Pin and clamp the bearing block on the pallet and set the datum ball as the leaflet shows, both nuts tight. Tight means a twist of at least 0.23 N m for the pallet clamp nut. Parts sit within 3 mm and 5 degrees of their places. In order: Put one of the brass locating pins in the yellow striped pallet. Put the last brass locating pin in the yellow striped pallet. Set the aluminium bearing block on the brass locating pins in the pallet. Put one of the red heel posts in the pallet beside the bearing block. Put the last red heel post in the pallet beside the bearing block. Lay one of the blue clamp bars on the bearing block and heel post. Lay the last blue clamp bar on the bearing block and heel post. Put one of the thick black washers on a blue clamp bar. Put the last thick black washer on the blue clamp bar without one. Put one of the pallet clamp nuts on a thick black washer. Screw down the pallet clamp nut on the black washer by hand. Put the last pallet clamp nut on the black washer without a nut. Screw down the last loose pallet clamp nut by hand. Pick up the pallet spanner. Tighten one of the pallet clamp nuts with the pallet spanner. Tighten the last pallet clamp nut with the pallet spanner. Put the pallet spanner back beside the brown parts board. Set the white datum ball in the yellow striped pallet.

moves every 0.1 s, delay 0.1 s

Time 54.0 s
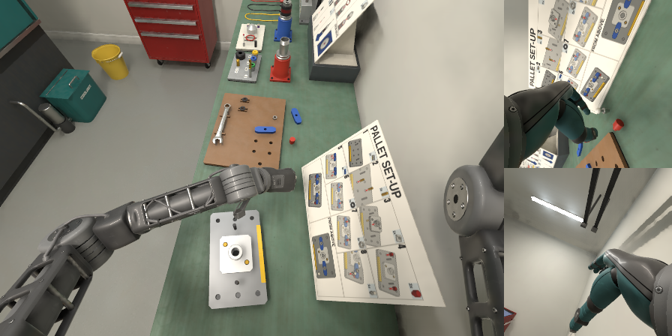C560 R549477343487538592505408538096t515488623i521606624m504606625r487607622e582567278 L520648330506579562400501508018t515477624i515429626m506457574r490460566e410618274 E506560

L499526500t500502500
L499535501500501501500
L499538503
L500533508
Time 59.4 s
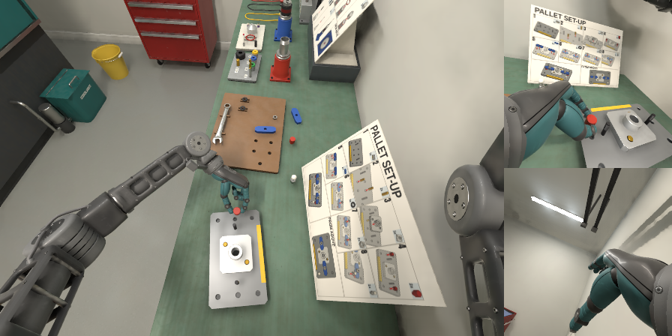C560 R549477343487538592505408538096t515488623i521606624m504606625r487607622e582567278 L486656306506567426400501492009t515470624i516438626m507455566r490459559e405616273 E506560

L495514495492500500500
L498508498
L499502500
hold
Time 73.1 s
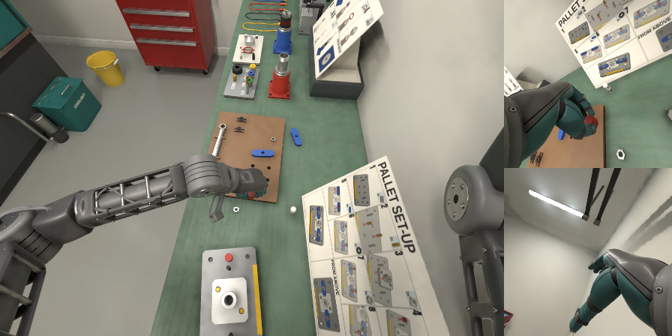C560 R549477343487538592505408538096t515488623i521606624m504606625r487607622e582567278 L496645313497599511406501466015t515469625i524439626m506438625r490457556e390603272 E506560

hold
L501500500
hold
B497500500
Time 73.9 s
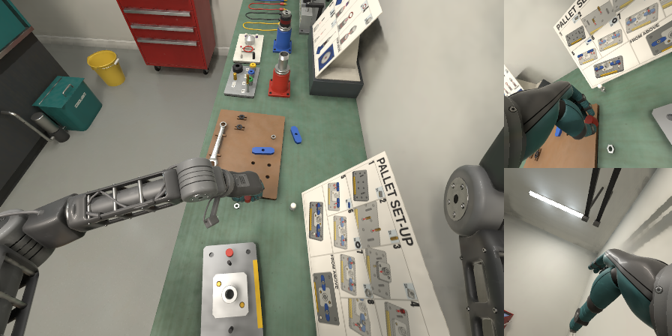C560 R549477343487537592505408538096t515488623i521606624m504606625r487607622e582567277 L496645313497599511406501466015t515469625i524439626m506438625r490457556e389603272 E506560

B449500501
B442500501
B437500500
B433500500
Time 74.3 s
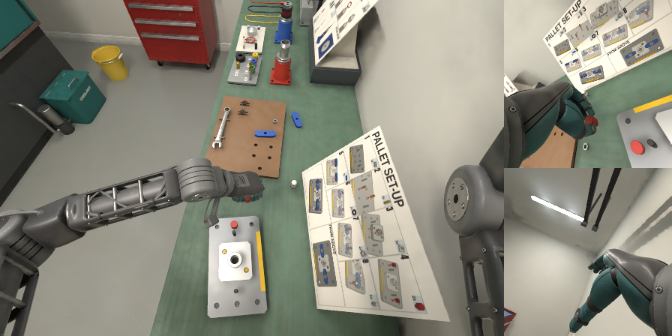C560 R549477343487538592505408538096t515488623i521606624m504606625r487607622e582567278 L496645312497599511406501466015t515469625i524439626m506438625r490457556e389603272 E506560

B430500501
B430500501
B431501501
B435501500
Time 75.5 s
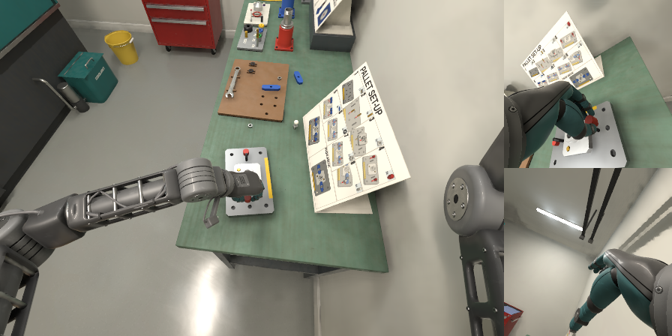C560 R549477343487538592505408539096t515488623i521606624m504606625r487607622e582567278 L496645312497599511406501466015t515469625i524439626m506438625r490457556e389603272 E506560

hold
hold
hold
hold
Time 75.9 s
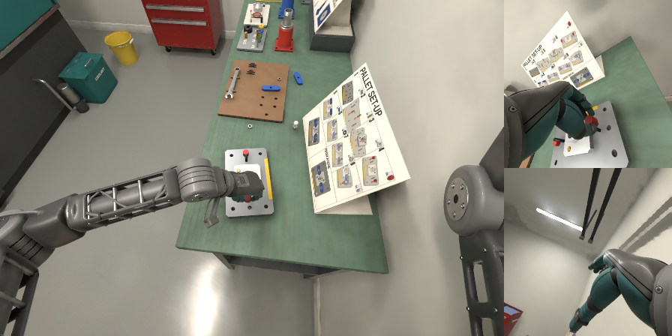C560 R549477343487538592505408538096t515488623i521606624m504606625r487607622e582567278 L496645312497599511406501466015t515469625i524439626m506438625r490457556e389603272 E506560

L502508501
L503516501500501501500
L503523501
L502524501
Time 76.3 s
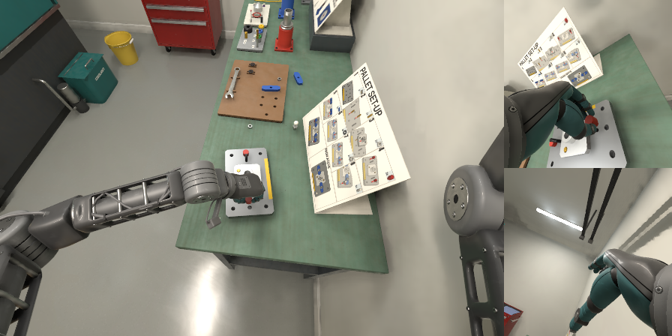C560 R549477343487538592505408538096t515488623i521606624m504606625r487607622e582567278 L497650313496599511406500467015t515469625i524439626m506438625r490457556e390605272 E506560

L501523500501500500500
L500519500
L500511500
hold
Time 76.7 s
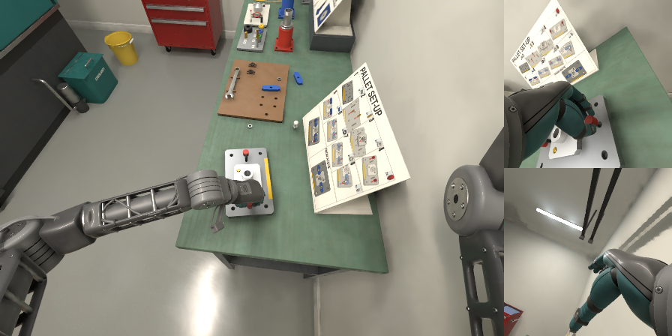C560 R549477343487538592505408538096t515488623i521606624m504606625r487607622e582567278 L497658313496599512406500467015t515469625i524439626m506438625r490457556e391608270 E506560

hold
hold
L500501500499500499500
L500502501498500498500
L500503501497500498500
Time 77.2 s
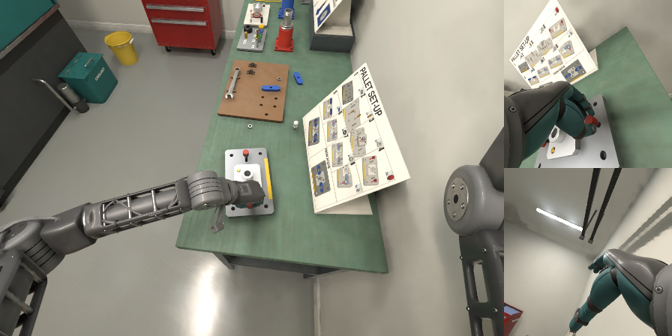C560 R549477343487538592505408538096t515488623i521606624m504606625r487607622e582567278 L497659313497599510406501467015t515469625i524439626m506438625r490457556e391608270 E506560

L500504500
L500505500
L500505500
L500505500
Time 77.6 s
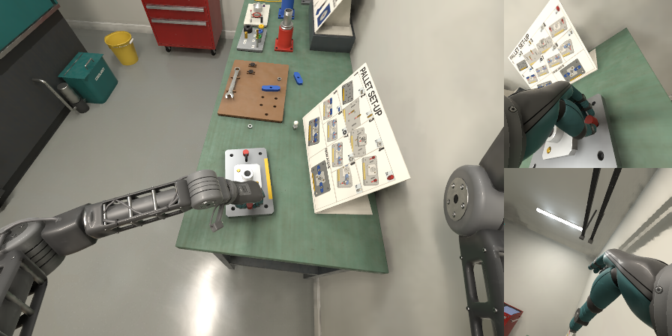C560 R549477343487538592505408538096t515488623i521606624m504606625r487607622e582567278 L497661313498600509406501467015t515469625i524439626m506438625r490457556e391609269 E506560

L501505500
L501505500
L500504500
L500503500
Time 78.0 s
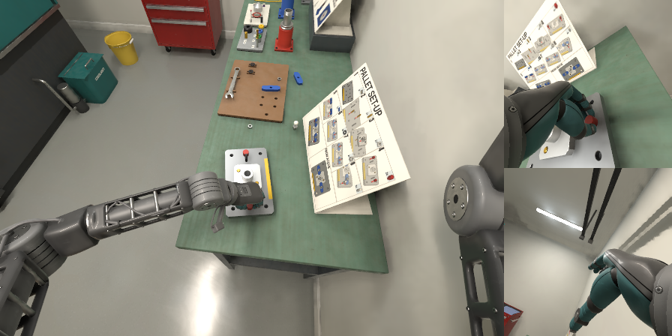C560 R549477343487538592505408538096t515488623i521606624m504606625r487607622e582567278 L497663313498600509406501467015t515469625i524439626m506438625r490457556e391610269 E506560

L500502500
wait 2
Lt500496499i500503499m500501500
Lt500501500i500501500m500501500
Lt500502500i500498500m500498500
Lt500504500i500496500m500496500
Lt500507500i500490500m500491500r500501502
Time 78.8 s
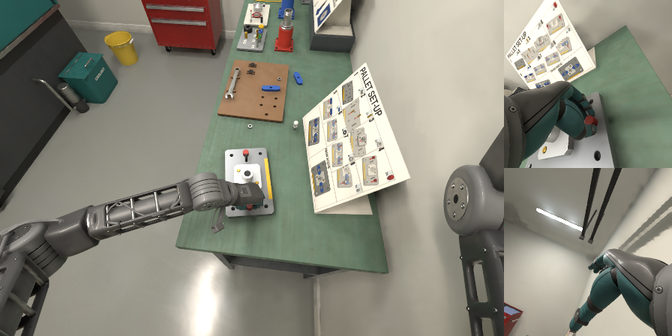C560 R549477343487538592505408538096t515488623i521606624m504606625r487607622e582567278 L497663313498600509406501467018t515471625i524438626m506437625r490457556e391610269 E506560

Lt500506500i500492500m500494500r500502506
Lt500503500i500496500m500497500r500503507
Lr500501506
L500497500r500500504
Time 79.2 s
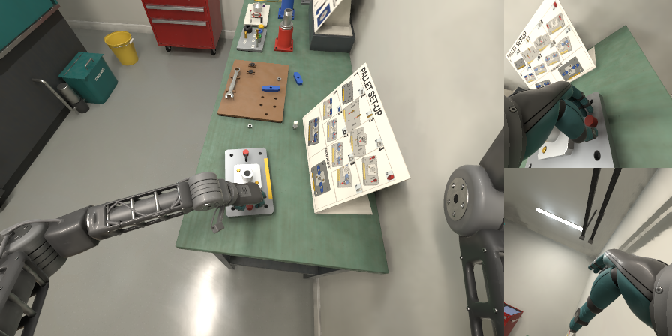C560 R549477343487538592505408538096t515488623i521606624m504606625r487607622e582567278 L497663313498600509406501467032t515477625i524430626m506430625r490460562e391610269 E506560

L500492500
L501486500
L502481501
L507477506
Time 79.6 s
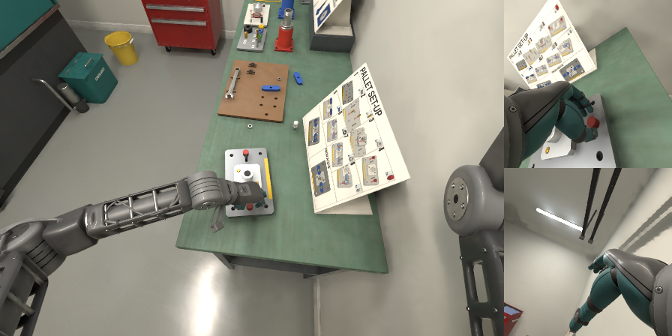C560 R549477343487538592505408538096t515488623i521606624m504606625r487607622e582567278 L497659313498600509406501467031t515477625i524430626m506430625r490459565e391608270 E506560

L516473513499501500500
L527473521498503500500t500503500i500497500m500497500
L536477528498504499500
L542485531498504499500
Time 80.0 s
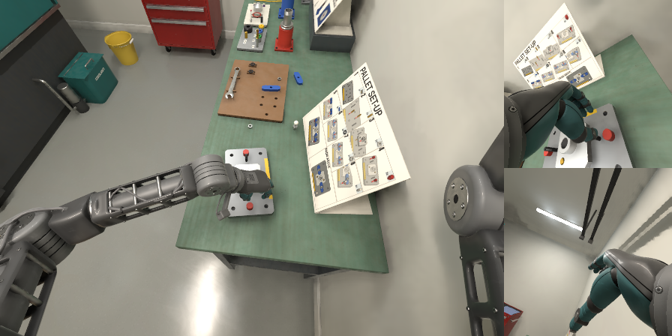C560 R549477343487538592505408538096t515488623i521606624m504606625r487607622e582567278 L505649319499600507405501469034t515478625i524428626m506428625r490459565e402606278 E506560

L544493532497504500500m500499500e550492524
L545499533497504500500
L545502534498504499500
L543504532498504499500
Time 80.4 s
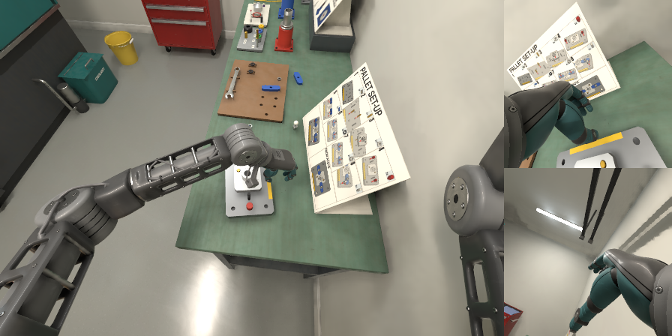C560 R549477343487537592505408538096t515488623i521606624m504606625r487607622e582567278 L524646333499600502403500475037t515479625i524427626m506427625r490459565e424603287 E506560

L539506530499504499500
L528506522r500501501
L513504510500501500500
hold
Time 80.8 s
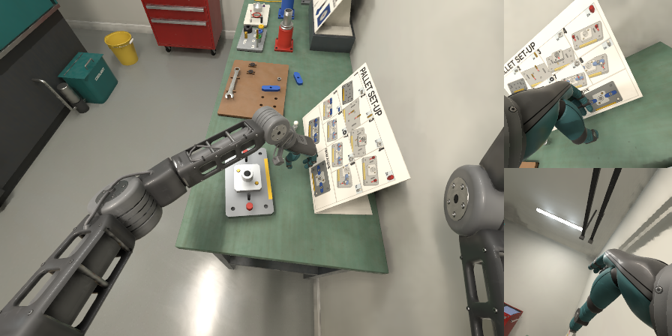C560 R549477343487538592505408538096t515488623i521606624m504606625r487607622e581567278 L538648343501600500402501480037t515479625i524427626m506427625r490460566e442600288 E506560

hold
hold
B502500500
B507500500
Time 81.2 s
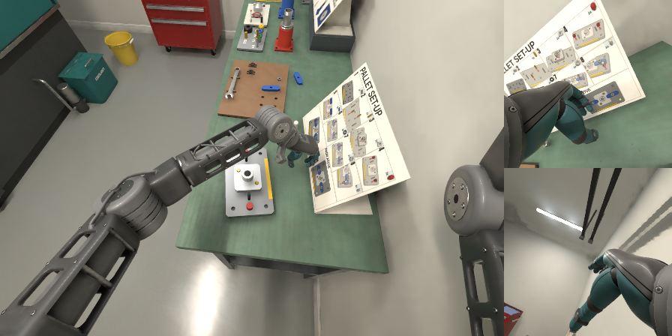C560 R549477343487538592505408538096t515488623i521606624m504606625r487607622e582567278 L538648343500600500402500480037t515479625i524427626m506427625r490460566e442600288 E506560

B515500500
B523500500
B531500500
L500499502 B538500500
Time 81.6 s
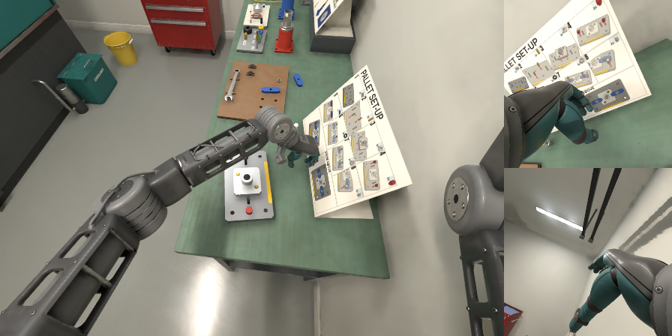C560 R549477343487538592505408538096t515488623i521606624m504606625r487607622e582567280 L538648343500600500402500480037t515479625i524427626m506427625r490460566e442600290 E506560

B545500501
B551500501
B556499500
B561499500
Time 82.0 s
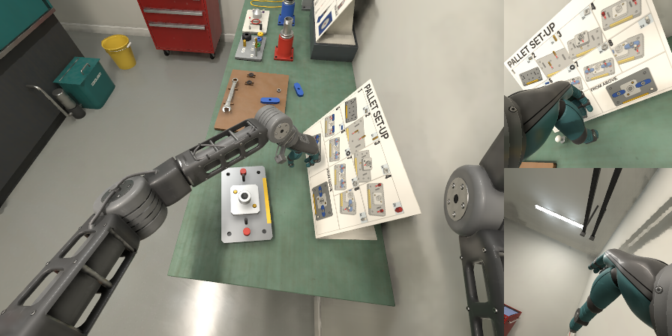C560 R549477343487538592505408538096t515488623i521606624m504606625r487607622e582567281 L538648343500600500402500480037t515479625i524427626m506427625r490460566e442600291 E506560

L501500500 B565500500
B569500501
B571499501
B573499501
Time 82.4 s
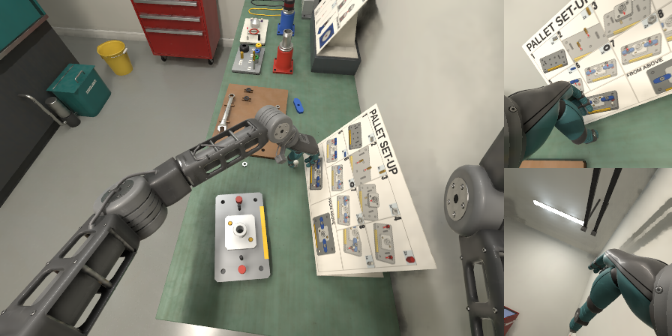C560 R549477343487538592505408538096t515488623i521606624m504606625r487607622e582567281 L538648343500600500402500480037t515479625i524427626m506427625r490460566e442600292 E506560

B574499500
B575499500
B574499500
B572500501
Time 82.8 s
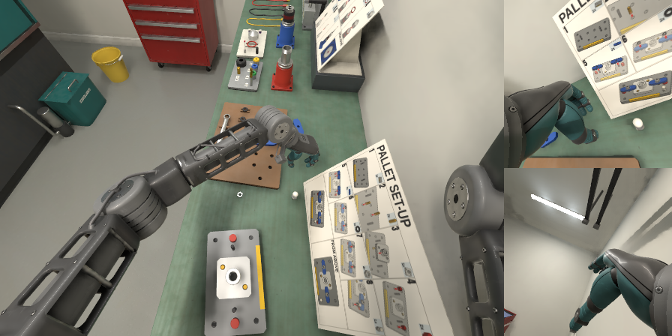C560 R549477343487537592505408538096t515488623i521606624m504606625r487607622e582567281 L538648343500600500402500480037t515479625i524427626m506427625r490460566e442600292 E506560

B569500501
B566499501
B562499500
B557499500
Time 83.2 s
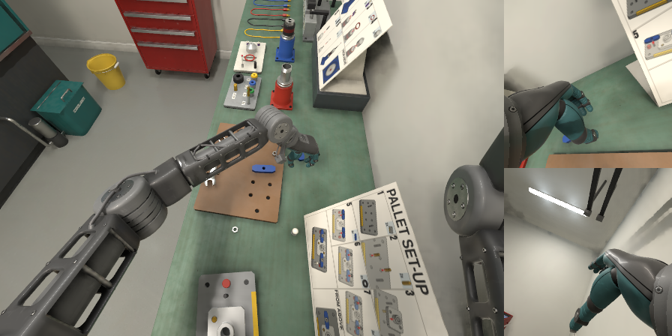C560 R549477343487537592505408538096t515488623i521606624m504606625r487607622e582567281 L538648344500600500402500480037t515479625i524427626m506427625r490460566e442600291 E506560

B551499500
B545500500
B539500500
B532499501
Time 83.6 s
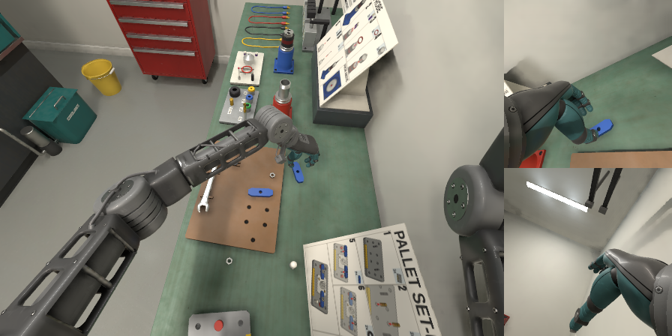C560 R549477343487537592505408538096t515488623i521606624m504606625r487607622e582567279 L538648344500600500402500480037t515479625i524427626m506427625r490460566e442600290 E506560

B524499501
B516500500
B509500500
hold
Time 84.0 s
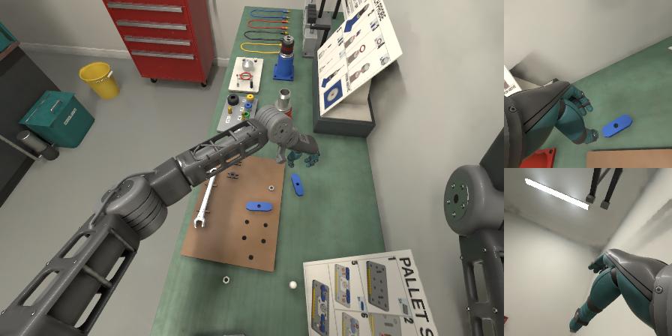C560 R549477343487537592505408538096t515488623i521606624m504606625r487607622e582567278 L538648344500600500402500480037t515479625i524427626m506427625r490460566e442600288 E506560

hold
hold
hold
hold
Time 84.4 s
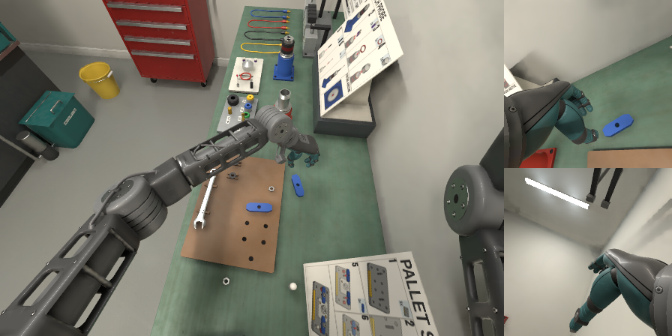C560 R549477343487538592505408538096t515488623i521606624m504606625r487607622e582567278 L538648343500600500402500480037t515479625i524427626m506427625r490460566e442600288 E506560

L501511493t500502500i500498500m500498500
L502523485
L503532480500501499500
L503534481500501499500
